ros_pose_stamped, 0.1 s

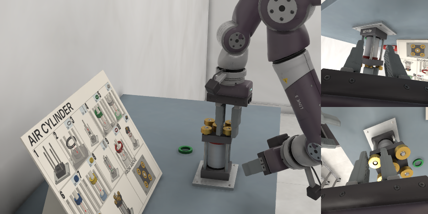R 452 22 142, 0 0 -100, 100 -2 0, 25. L 367 73 88, 66 -48 -57, 59 81 0, 42. Base. Camera 173 1162 633, 34 -87 -35, -93 -37 1
right_pose: {position: {x: 0.4525, y: 0.0218, z: 0.1421}, orientation: {x: 0.713, y: 0.702, z: 0.002, w: 0.001}}
right_gripper: {position: 0.0249}
left_pose: {position: {x: 0.3672, y: 0.0728, z: 0.0880}, orientation: {x: 0.274, y: 0.844, z: -0.144, w: 0.439}}
left_gripper: {position: 0.0416}
base: {forward: 0.0000, left: 0.0000, turn_left: 0.000}

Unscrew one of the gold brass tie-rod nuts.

right_pose: {position: {x: 0.4474, y: 0.0205, z: 0.1422}, orientation: {x: 0.518, y: 0.855, z: 0.002, w: 0.000}}
right_gripper: {position: 0.0000}
left_pose: {position: {x: 0.3671, y: 0.0729, z: 0.0881}, orientation: {x: 0.274, y: 0.843, z: -0.145, w: 0.439}}
